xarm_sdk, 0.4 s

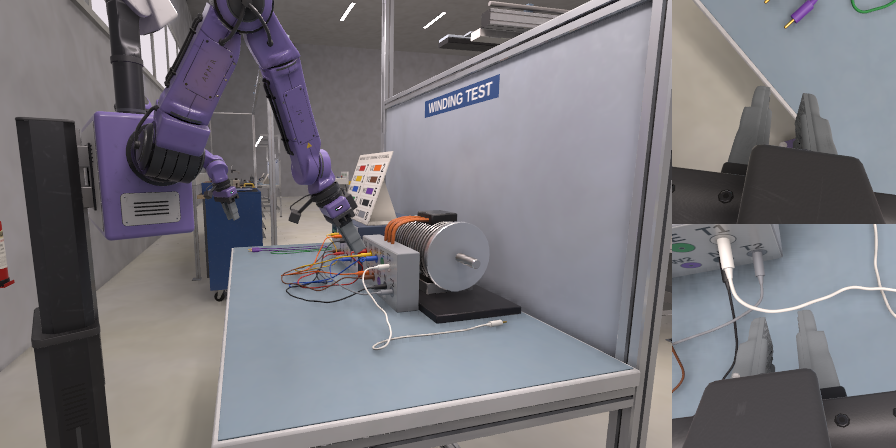R 439 -338 177, 46 -19 -87, -38 -93 0, 22. L 469 471 166, 33 10 -94, 30 -96 0, 22. Base. Camera -116 -993 351, 60 79 -14, 80 -61 -1
right.set_servo_cartesian([439.2, -338.4, 177.2, -179.8, -30.0, -22.4])
right.set_gripper_position(201)
left.set_servo_cartesian([469.4, 471.3, 166.5, 179.9, -19.9, 17.2])
left.set_gripper_position(201)
base.move(0.0, 0.0, 0.0)

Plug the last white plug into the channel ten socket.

right.set_servo_cartesian([416.4, -449.2, 176.4, -180.1, -29.9, -21.1])
